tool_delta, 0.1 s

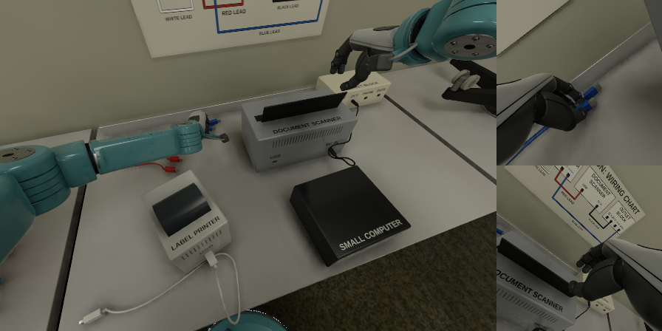R 200 226 392, -5 97 26, -17 -26 95, 33, tips 16 42 122, 21 91 126, 4 88 125. L -144 485 523, 7 92 38, 24 35 -91, 4, tips 19 -55 118, 24 -75 126, 2 -72 124. Base. Head 0 52. Camera 492, 0 79 62, 100 0 0

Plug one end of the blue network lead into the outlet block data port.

R500500500500500500491t502508497i500498500m500500500 L500500500500500500496t501479486i498517496m502514495 B500500500
